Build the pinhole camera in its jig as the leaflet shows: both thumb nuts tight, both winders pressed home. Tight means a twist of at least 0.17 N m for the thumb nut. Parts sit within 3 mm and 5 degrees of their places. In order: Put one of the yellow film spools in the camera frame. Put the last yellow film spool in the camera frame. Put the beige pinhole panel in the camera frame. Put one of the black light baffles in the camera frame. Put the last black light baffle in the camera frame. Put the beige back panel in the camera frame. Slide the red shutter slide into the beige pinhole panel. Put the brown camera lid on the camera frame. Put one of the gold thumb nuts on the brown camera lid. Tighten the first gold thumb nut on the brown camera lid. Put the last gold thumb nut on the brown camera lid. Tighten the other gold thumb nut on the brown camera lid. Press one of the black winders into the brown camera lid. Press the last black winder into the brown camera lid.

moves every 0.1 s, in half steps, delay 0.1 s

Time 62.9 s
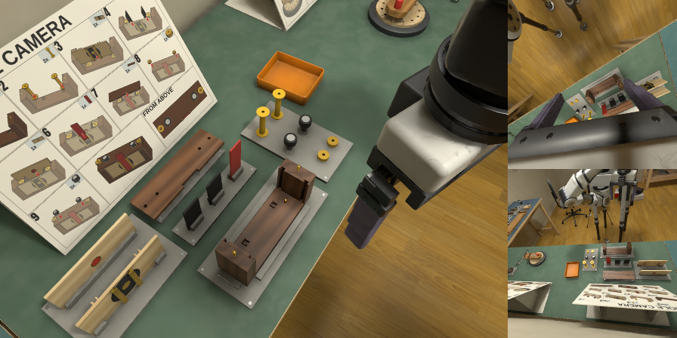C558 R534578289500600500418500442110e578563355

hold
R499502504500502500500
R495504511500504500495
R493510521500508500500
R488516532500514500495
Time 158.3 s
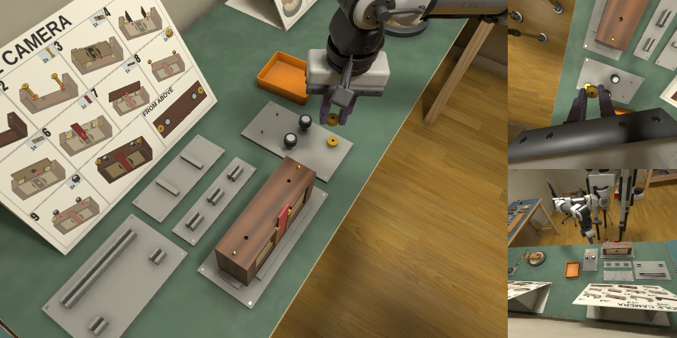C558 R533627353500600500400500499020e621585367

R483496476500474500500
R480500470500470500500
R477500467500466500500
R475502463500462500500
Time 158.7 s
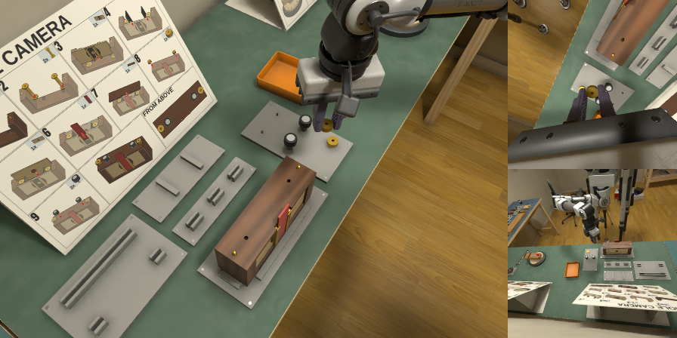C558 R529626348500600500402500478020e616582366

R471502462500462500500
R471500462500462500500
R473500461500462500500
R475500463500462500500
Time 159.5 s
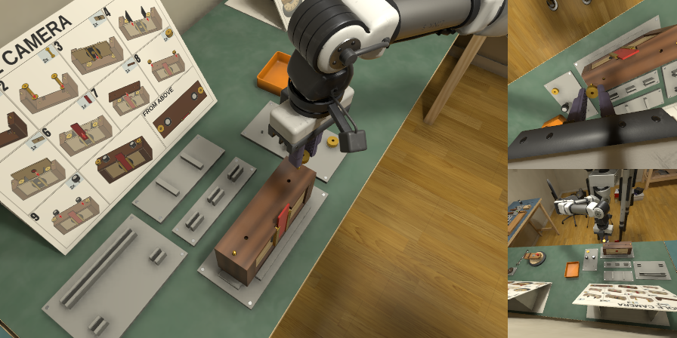C558 R518626332500600500428500430020e599585368

R475502463500462500500
R473500463500464500500
R473500463500464500500
R473500463500462502500
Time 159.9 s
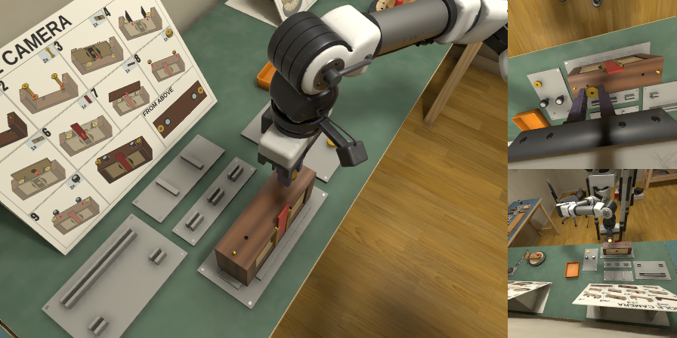C558 R513627325500600500447500415020e592586367

R473500463500462502500
R473500463500462500500e456496490
R471500462500462500500e460480485
R471500462500462500500e465470482
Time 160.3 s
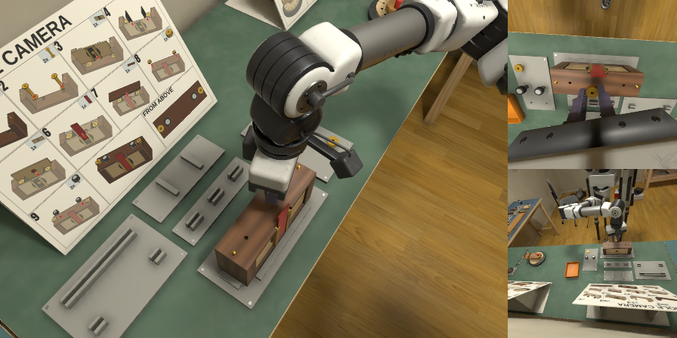C558 R508627318500600500472500404020e583586365

R473502463500462500500
R475500465500462500500
R475500463500462500500
R475500463500464500500
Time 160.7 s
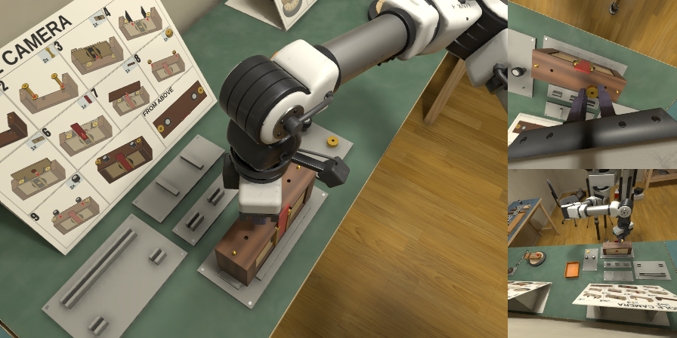C558 R502627310500600500499500400020e575583362

R473500465500464500500
R476500469500466502500
R480500474500472502500
R485500480500478500500
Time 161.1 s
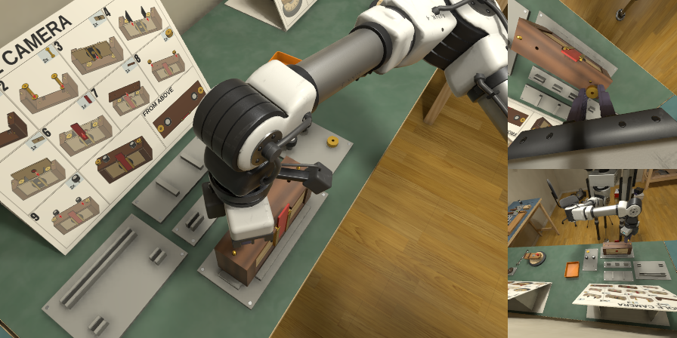C558 R497627302500600500525500403020e566584359

R488504483500482500500
R490514487500486500500
R493522491500492500500
R496516497
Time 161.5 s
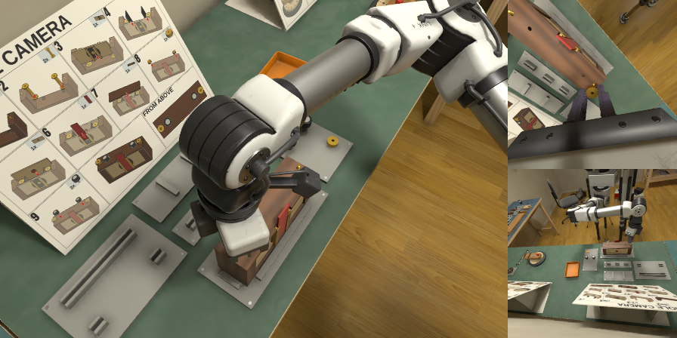C558 R494628299500600500538500408020e562585357

hold
hold
hold
R500508500
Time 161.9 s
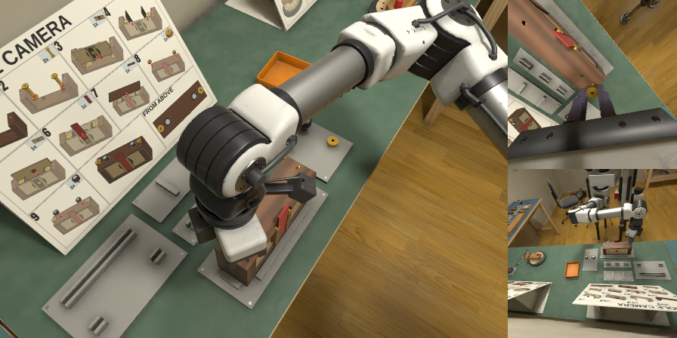C558 R494630298500600500539500408020e561586357

R502514502
R502512502
R500504500
hold
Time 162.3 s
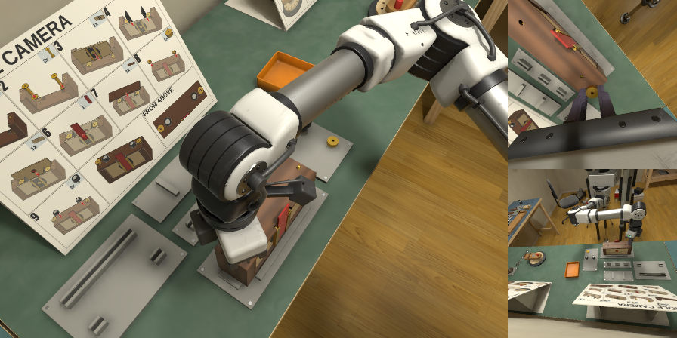C558 R494632299500600500539500408020e562587357

hold
R500502500
R500504498
R500504498
R500504498
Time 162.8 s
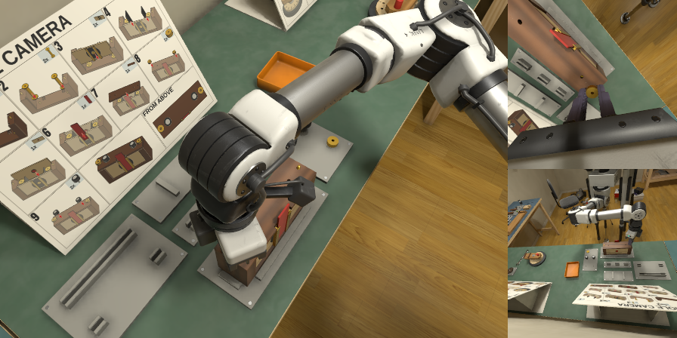C558 R494633298500600500539500408020e561588357

R502506500
R502506500
hold
hold
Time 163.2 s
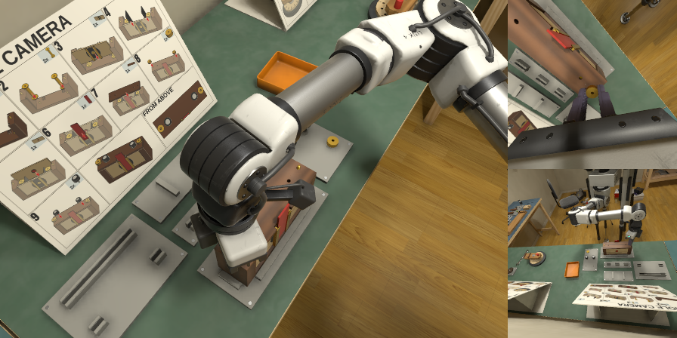C558 R494634298500600500539500408020e561588357

hold
R500500500
R500502500
R500504500
R500504500
hold
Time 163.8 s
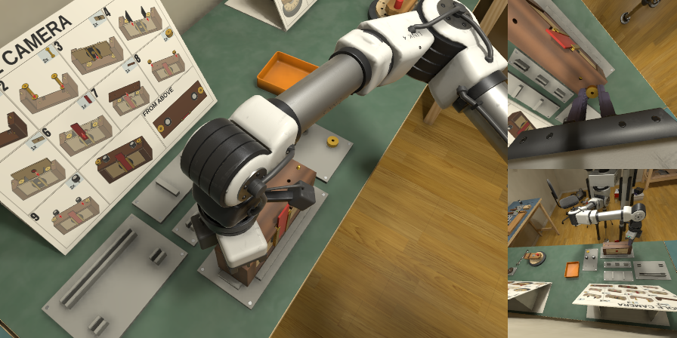C558 R494634298500600500539500408020e561588357

hold
R500502500
R500504500
hold
R500506500
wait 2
R498506500500514500500
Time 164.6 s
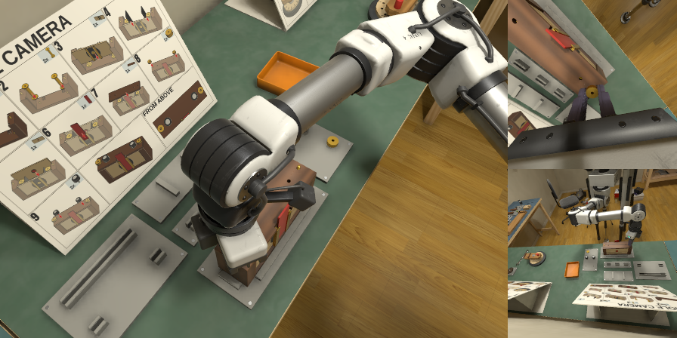C558 R494634298499600500539500408020e561588357

R498506500500534500500
R500504500500556500500
R500504500498570500500
R500502500498578500504
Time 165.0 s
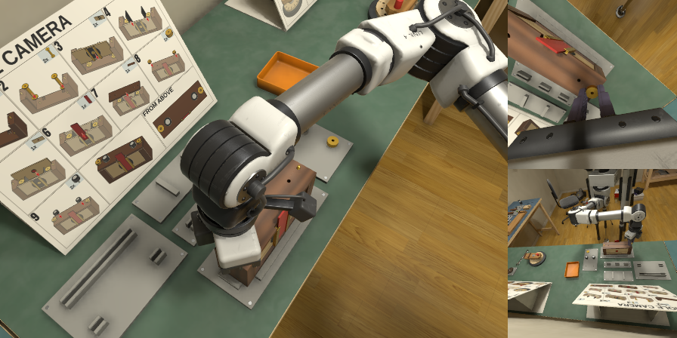C558 R494635298499600500512500401020e562586357

R500502500500582500500
R500502500500582498500e505472495
R500502500500580500500
R500502500500580500500
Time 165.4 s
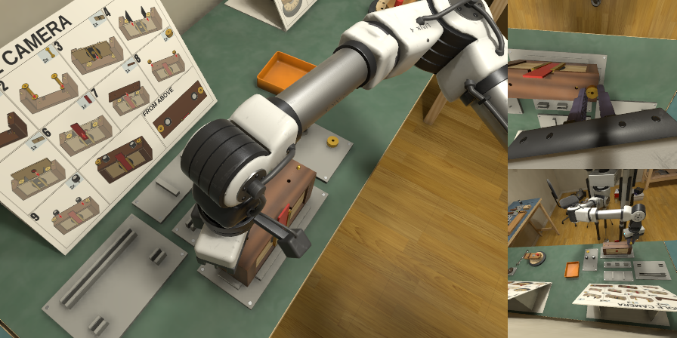C558 R493635298500600500456500410019e563581356

R500502500500580500500
R500502500500580500500
R500502500500580500500
R500502500500580500500e500500500
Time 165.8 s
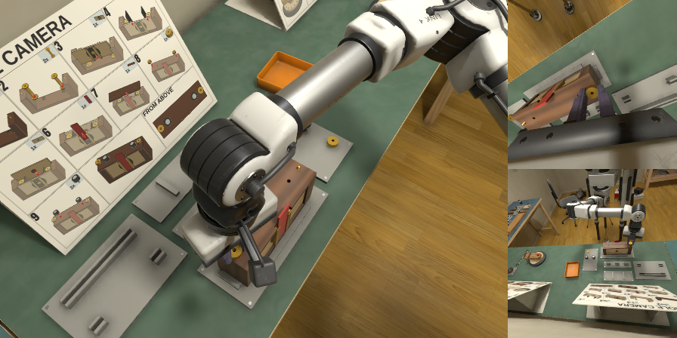C558 R493635299500600500414500449019e564576355

R500502500500580500500e498510502
R500502500500580500500
R498502500500580500500
R498502498500580500500e498502500
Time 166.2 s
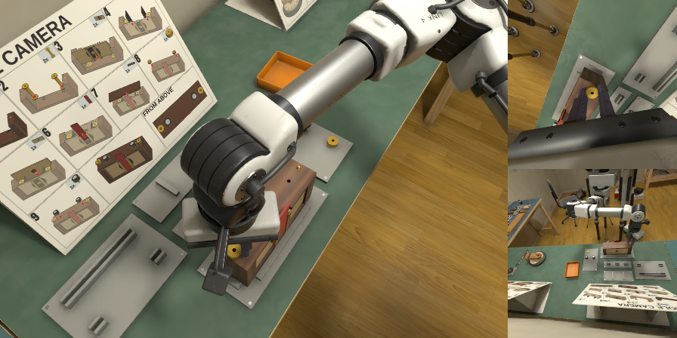C558 R494635299500600500400500504019e564576355

R498502498500580500500e496512503
R500502498500580500500
R500502498500578500500
R500502498500564500500e499508504
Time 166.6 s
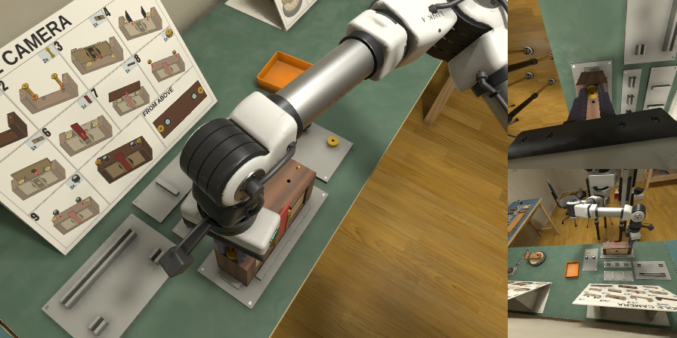C558 R494635299500600500418500558019e565575355

R500500500500546500500e495524507
R500500500500526500500
hold
hold
